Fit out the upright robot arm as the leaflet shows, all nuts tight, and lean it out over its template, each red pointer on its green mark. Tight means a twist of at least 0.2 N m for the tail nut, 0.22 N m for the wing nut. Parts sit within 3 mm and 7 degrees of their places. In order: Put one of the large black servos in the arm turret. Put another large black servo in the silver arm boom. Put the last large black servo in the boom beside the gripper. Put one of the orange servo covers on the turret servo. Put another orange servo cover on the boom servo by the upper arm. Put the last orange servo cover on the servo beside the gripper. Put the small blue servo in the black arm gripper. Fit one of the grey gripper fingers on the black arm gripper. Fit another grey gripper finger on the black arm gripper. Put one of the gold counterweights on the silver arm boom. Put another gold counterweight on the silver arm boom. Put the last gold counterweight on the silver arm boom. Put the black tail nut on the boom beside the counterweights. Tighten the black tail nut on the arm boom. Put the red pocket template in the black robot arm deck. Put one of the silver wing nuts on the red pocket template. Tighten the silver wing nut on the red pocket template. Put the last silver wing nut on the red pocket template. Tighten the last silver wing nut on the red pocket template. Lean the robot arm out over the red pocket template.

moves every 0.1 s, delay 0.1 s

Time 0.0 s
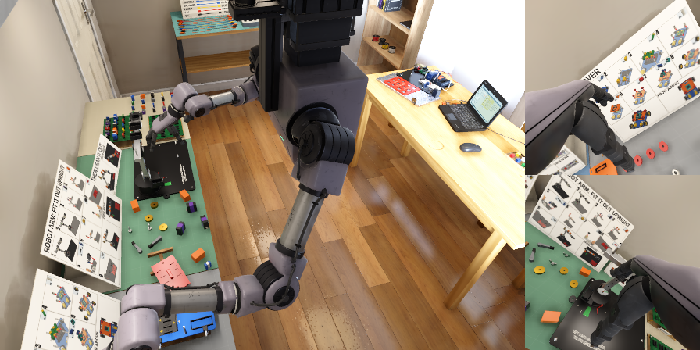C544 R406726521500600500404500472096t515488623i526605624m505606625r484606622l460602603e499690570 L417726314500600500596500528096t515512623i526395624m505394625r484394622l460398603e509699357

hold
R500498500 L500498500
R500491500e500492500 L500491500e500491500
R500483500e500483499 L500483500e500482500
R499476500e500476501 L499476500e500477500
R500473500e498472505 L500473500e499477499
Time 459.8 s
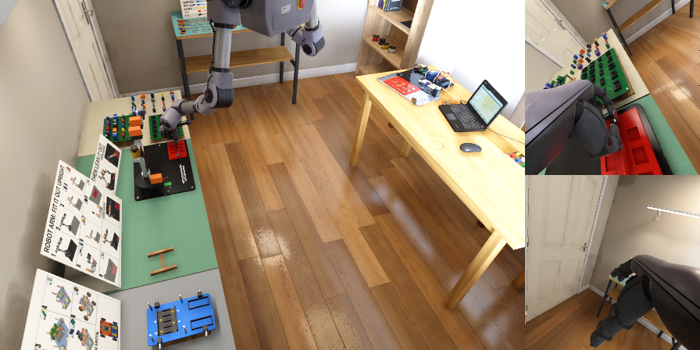C544 R472680746450586510450462578096t515488623i526605624m505606625r484606622l460602603e559691675 L390782596501600495542495409008t516470608i522437610m505457574r489460566l473463560e458686546

L500500502500527499500t498499500i500501500
L501500501500525499500
L501500501500522499500t496498500
L500501500500518500500t496497500i500502499
L500500500500500500500i500503499
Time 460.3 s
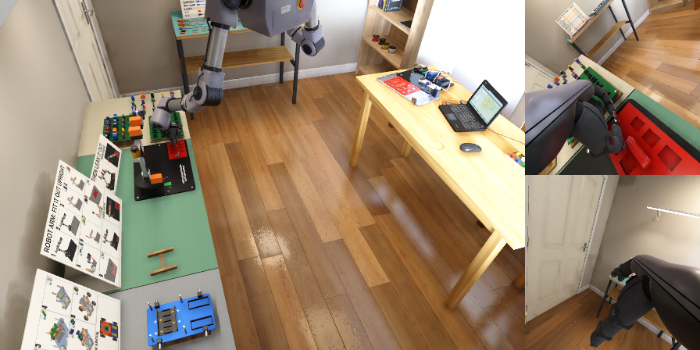C544 R472680746450586510450462578096t515488623i526605624m505606625r484606622l460602603e559691675 L390782597500600495500495400011t519472609i522435610m505457574r489460566l473463560e447685547

Lt495496499
Lt494496499i500504498
Lt494496498
Lt493495498
Lt493497498i500503498
Lt492497498
hold
L499499500500497500500i500503498
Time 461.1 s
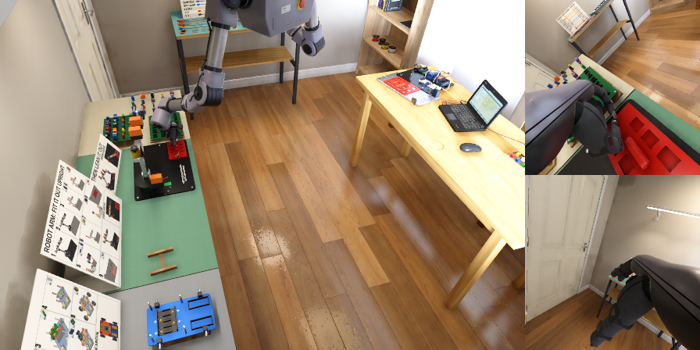C544 R472680746450586510450462578096t515488623i526605624m505606625r484606622l460602603e559691675 L390782597500600495504495400011t517472609i522436610m505457574r489460566l473463560e448685547

L499499499500491500500
L498495499500482500500t493496498
L498488498500473500500
L500477504500473501500t496496498i500503499
L505465515500477501500t499497498
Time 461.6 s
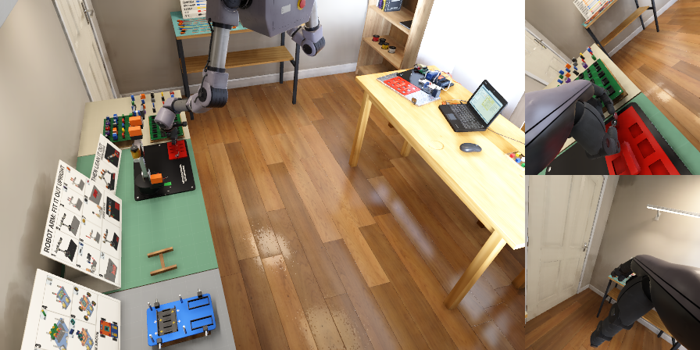C544 R473680746450586510450462578096t515488623i526605624m505606625r484606622l460602603e559691675 L391780596502600495529494405010t511471608i522436609m505457574r489460566l473463560e453685544

L511464523500479501500t504501501i500498501
L512470523499479501500t506503501
L510478520499482501500
L508483516499488501500t503502501i500499501
L505489509499493500500
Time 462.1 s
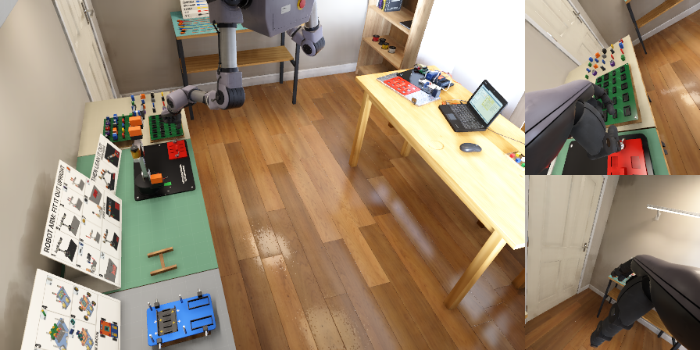C544 R472680746450586510450462578096t515488623i526605624m505606625r484606622l460602603e559691675 L394764606503600495564495423009t515471608i522436609m505457574r489460566l473463560e470686546

L503495503500497500500
hold
hold
hold
hold
hold
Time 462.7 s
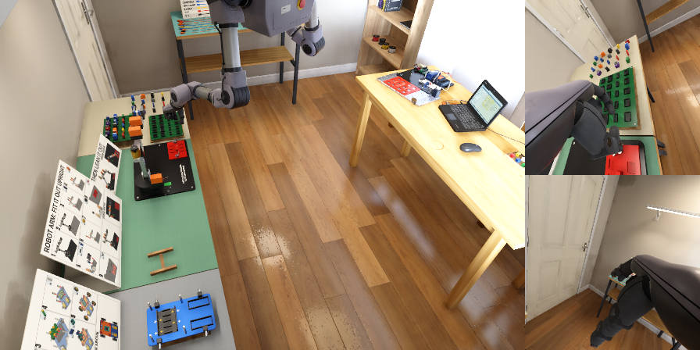C544 R472680746450586510450462578096t515488623i526605624m505606625r484606622l460602603e559691675 L396761608503600495568495427010t516472609i522436610m505457574r489460566l473463560e473687548

L500501501
hold
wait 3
Lt499503504i500495506m500500505
Lt499515513i501481515m500497523
Lt500526516i503467515m500474544
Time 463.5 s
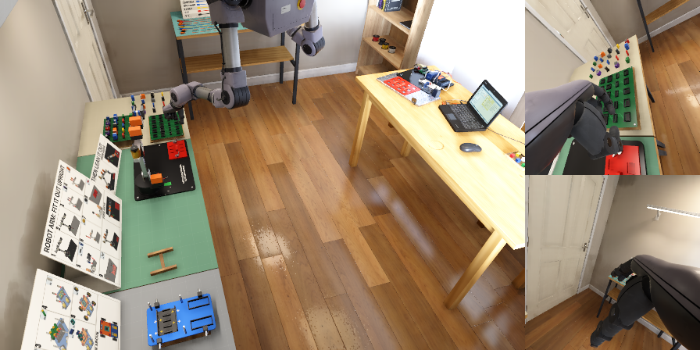C544 R472680746450586510450462578096t515488623i526605624m505606625r484606622l460602603e559691675 L396761609503600495568495427011t516472609i523435611m505457575r489460566l473463560e473687548

Lt500534510i503467507m500442543
Lt500527502i502481500m500441526
Lt500515498i501491498m500465506
Lm500486499
hold
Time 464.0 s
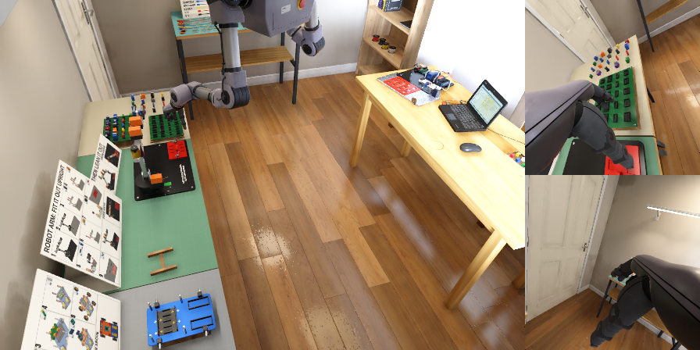C544 R472680746450586510450462578096t515488623i526605624m505606625r484606622l460602603e559691675 L396761609503600495568495427096t515511624i526396625m505398626r489460566l473463560e473687548

Lm500497500 B499500500
B496503497
B489509493
B480516488
L500500498 B472521484
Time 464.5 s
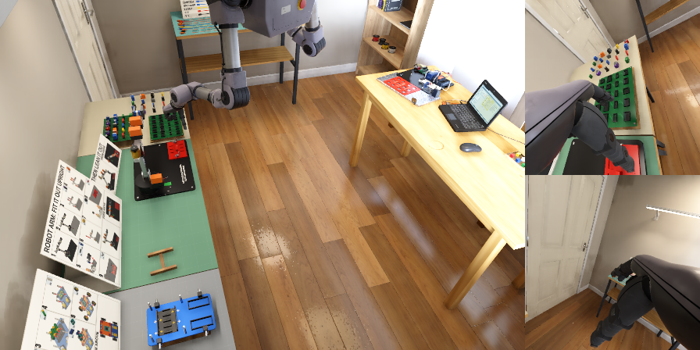C544 R474680745450586511451462578096t515488623i526605624m505606625r484606622l460602603e560691672 L396761608502600495568495427096t515512623i526394624m505394625r489460566l473463560e473687546

B466527480
B460532476
B455536472
B450539470
B449541469
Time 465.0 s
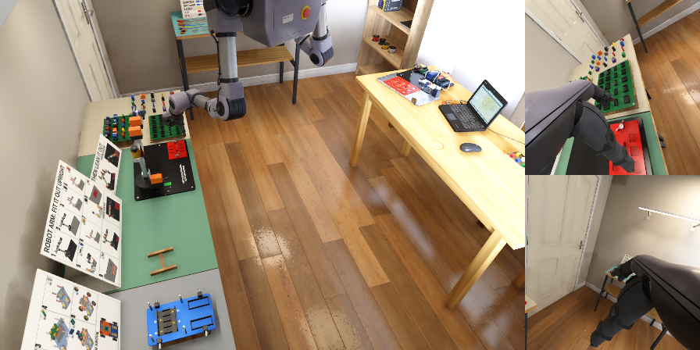C544 R487680723451586515457462582096t515488623i526605624m505606625r484606622l460602603e568691644 L399761593502600495562495422096t515512623i526394624m505394625r489460566l473463560e471687526

B446544467
B445545466
B445544466
B447542468
B449541469
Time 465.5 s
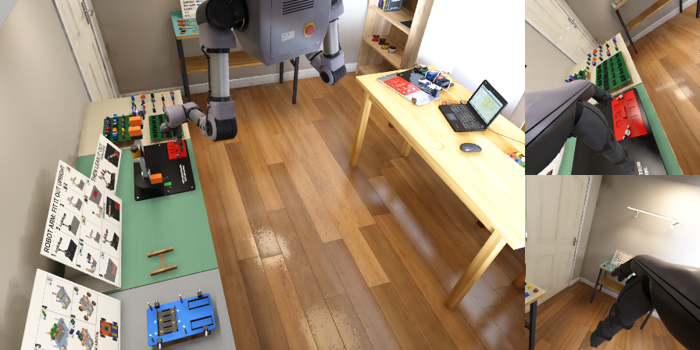C544 R504680689453586520467462587096t515488623i526605624m505606625r484606622l460602603e575691601 L401761570501600494552494415096t515512623i526394624m505394625r489460566l473463560e464687495

B454537472
B457534473
B462530477
B469524481
B476519485
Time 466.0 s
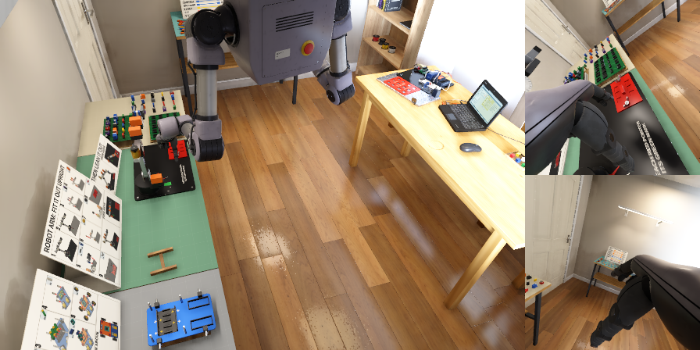C544 R516680658456586525476462589096t515488623i526605624m505606625r484606622l460602603e576691563 L401761550501600494543494410096t515512623i526394624m505394625r489460566l473463560e456687469

B484513490
B491507495
hold
hold
hold
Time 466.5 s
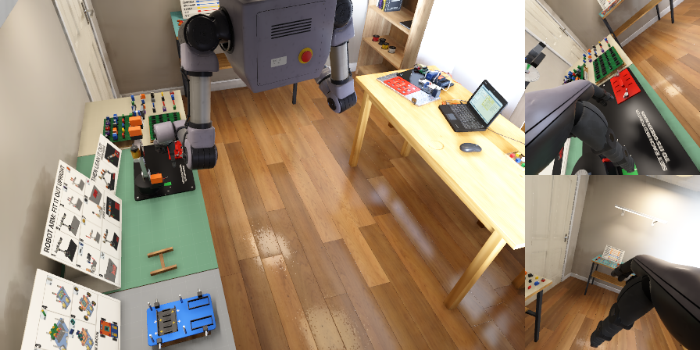C544 R518680648457586527479462590096t515488623i526605624m505606625r484606622l460602603e576691551 L400761544501600495540495408096t515512623i526394624m505394625r489460566l473463560e452687461

hold
hold
hold
L498493508t500497501i500503501m500504500
L495484517t500494501i499507501m500508500
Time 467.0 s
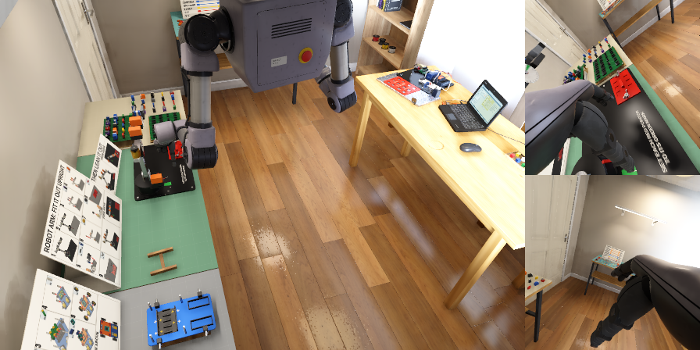C544 R518680648457586526479462590096t515488623i526605624m505606625r484606622l460602603e576691552 L400761545501600494540495408096t515512623i526394624m505394625r489460566l473463560e452687462

L491473526t500491501i499510501m500510500
L490465530t500489500i499510500m500511500
L489455531t500489500i499510500m500511500
L489449528t500489500i499510500m500506500
L488444525t500495500i500505500m500505500
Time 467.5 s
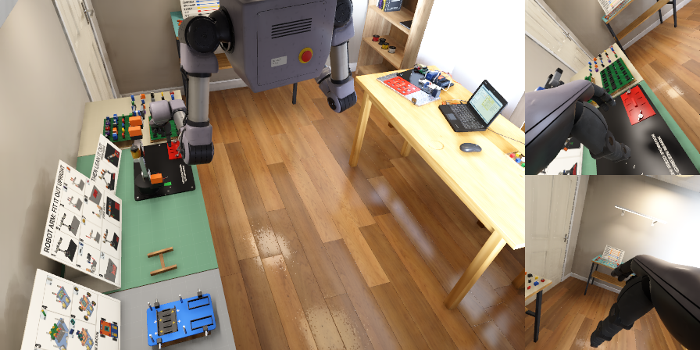C544 R518680648457586527479462590096t515488623i526605624m505606625r484606622l460602603e576691552 L395743559501600495540495408073t515497624i524410626m505410625r489460566l473463560e448690470

L487445523500498500500t500499500i500499500m500501500
L482448522499488500500t500495500i500501500m500504500r500500499l500500499
L474452523499476501500t500499500i500501500m500501500r500500501l500500499
L465461524499466502500t500498500i500501500m500501500r500500501
L458473522499461502500i500501500m500501500l500500501
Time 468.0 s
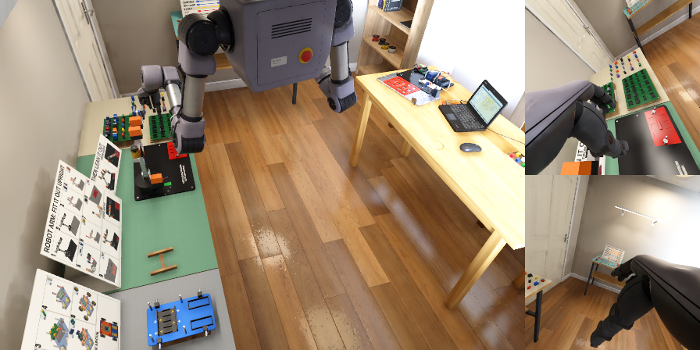C544 R518680648457586527479462590096t515488623i526605624m505606625r484606622l460602603e576691551 L384715571501600495561495421063t515491624i524413626m505414625r489460566l473463559e439692486

L455485519499462502500l500500501
L455495516498465503500r500500499
L461504511498471503500i500501500
L469508509499477502500
L479510505499483502500
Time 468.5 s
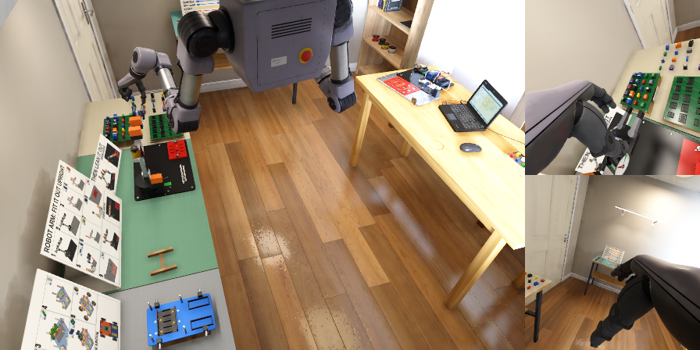C544 R518680648457586527479462590096t515488623i526605624m505606625r484606622l460602603e576691551 L362711579502600493595496470062t515491624i524414626m505414625r489460566l473463560e431689511

L489509502499489502500
L496507500499494501500
L498503500
L499501500500499500500
hold
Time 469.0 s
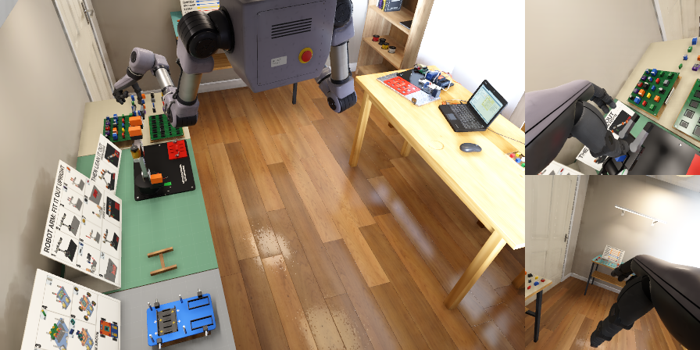C544 R518680648457586527479462590096t515488623i526605624m505606625r484606622l460602603e576691552 L358713580502600493599497485062t515491624i524415626m505415625r489460566l473463560e429687517

hold
L499507500500500501500
L498513500
L499516499
L499515500499499500500
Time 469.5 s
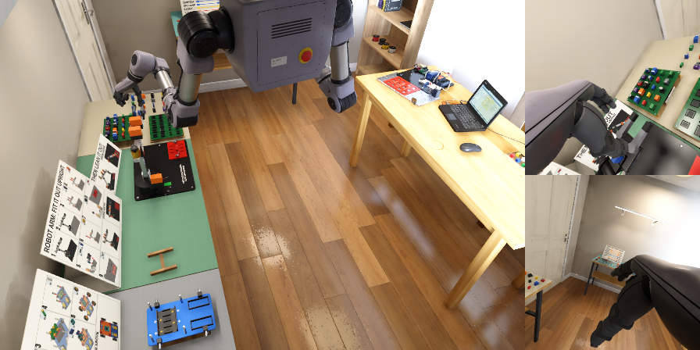C544 R518680648457586526479462590096t515488623i526605624m505606625r484606622l460602603e576691552 L357717580502600493599497485062t515491624i524415626m505415625r489460566l473463560e429687516

L499517503496499499500
L499516506493500499500
L500517505492500498500
L501520503492500498500
L501519501492500499500
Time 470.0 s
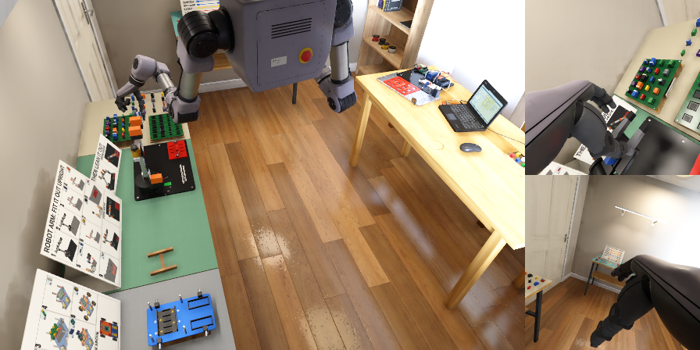C544 R518680648457586527479462590096t515488623i526605624m505606625r484606622l460602603e576691552 L357725581504598483599493487062t514492624i524415626m505415625r489460566l473463560e429685521

L501519499491500499500
L502520497491500498500t502499500
L502520496492500498500
L502518495492500499500
L503518494492501499500t502500501
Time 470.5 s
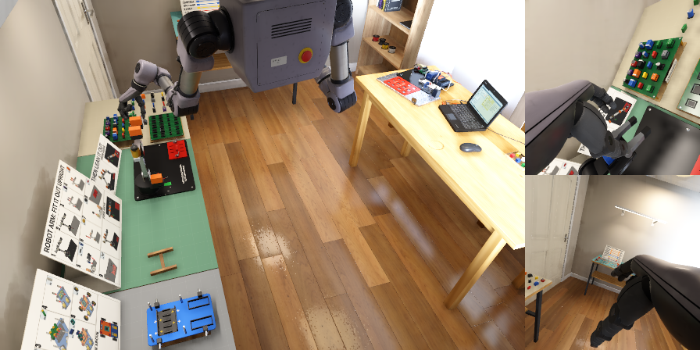C544 R518680648457586527479462590096t515488623i526605624m505606625r484606622l460602603e576691552 L357734580508594468599488488062t515491624i524415626m505415625r489460566l473463560e428682528

L503517492492501499500
L503517490491500498500
L503516489491500498500
L503515489492500499500
L504512489493500499500t499501500
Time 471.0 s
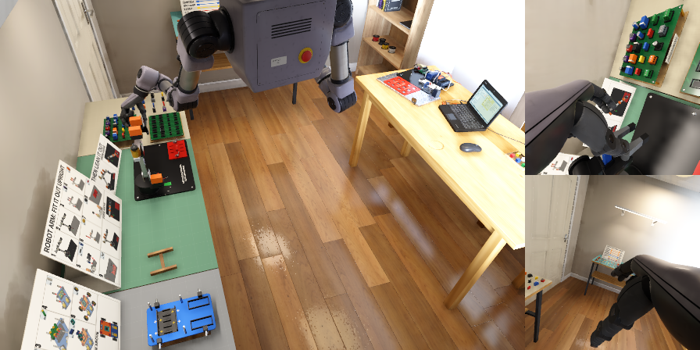C544 R518680648457586527479462590096t515488623i526605624m505606625r484606622l460602603e576691552 L358741576511588454598482490062t517491625i524415626m505415625r489460566l473463560e428680533

L503509491495500499500t498501500
L502505494
L501502497499501500500t498502499
Lt497502499
hold
